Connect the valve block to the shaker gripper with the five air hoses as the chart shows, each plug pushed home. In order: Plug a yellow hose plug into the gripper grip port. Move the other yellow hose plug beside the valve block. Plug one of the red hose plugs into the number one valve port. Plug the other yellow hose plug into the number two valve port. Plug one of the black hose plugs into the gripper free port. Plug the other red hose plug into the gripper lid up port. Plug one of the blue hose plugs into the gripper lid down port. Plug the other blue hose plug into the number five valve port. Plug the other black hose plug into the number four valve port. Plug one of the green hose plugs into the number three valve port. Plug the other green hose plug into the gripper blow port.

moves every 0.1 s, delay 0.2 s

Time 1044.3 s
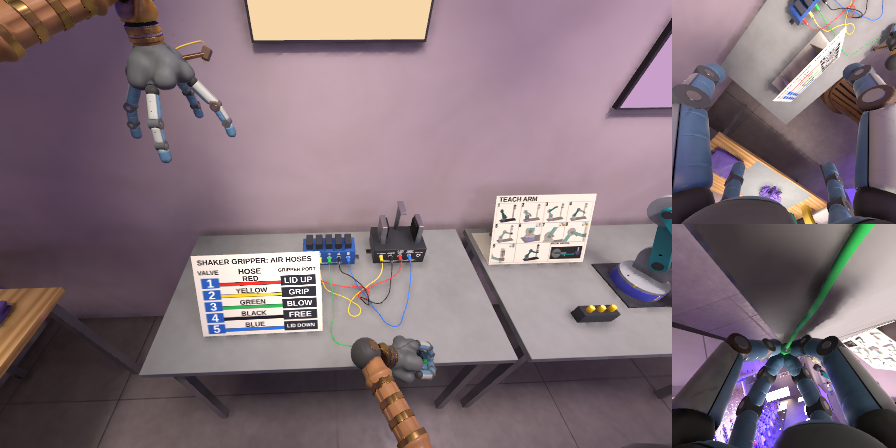C544 R577738339578560514548426548006t500483677i518504678m502509672r492497673e564678235 L412575411500600500600500503196t500610679i610500679m500390679r390500679e369532320

R502489499499495502500i483490490m498492496
R504489503497493503500
R505490508495492503500
R506492512495491502500
R505494512497490501500
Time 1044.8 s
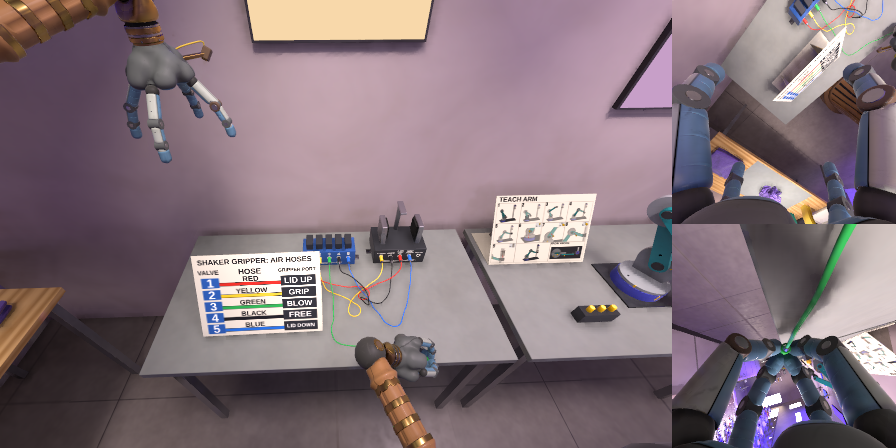C544 R578733340575564518546430554006t500483678i518504678m502508673r492497673e566678232 L412575411500600500600500503196t500610679i610500679m500390679r390500679e369532320

R505493510498489500500
R506494508498489500500t500513493i483489490
R507495508499489500500
R507496508499489500500
R507497508499489499500
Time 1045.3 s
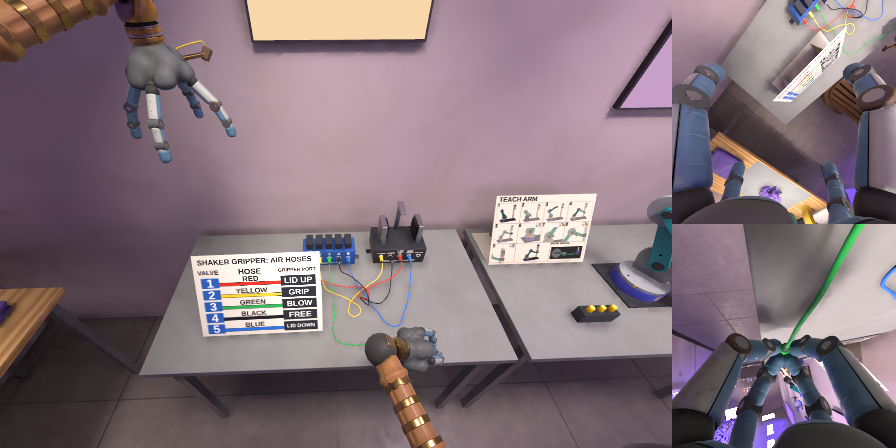C544 R580730347569566528535434567006t500482678i518504678m502508673r492497673e567677229 L412575411500600500600500503196t500610679i610500679m500390679r390500679e369532319

R506497509498489499500
R506496510498489500500
R506496510499489500500
R506497510500489500500i483488490
R507497510501489500500
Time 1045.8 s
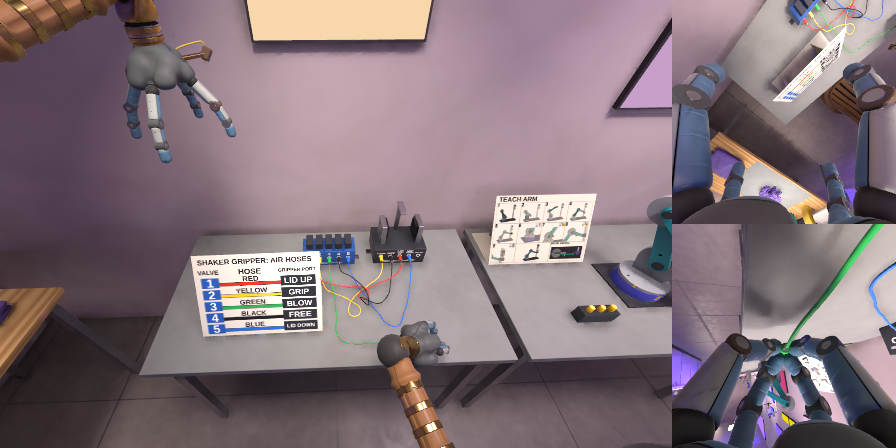C544 R583728353563567540520437575006t500483678i518504678m502508673r492497673e570676225 L411575411500600500600500503196t500610679i610500679m500390679r390500679e369532320

R507496510502488500500
R508496509501488501500
R508497507501489501500
R507498508502489500500
R507498510502489500500
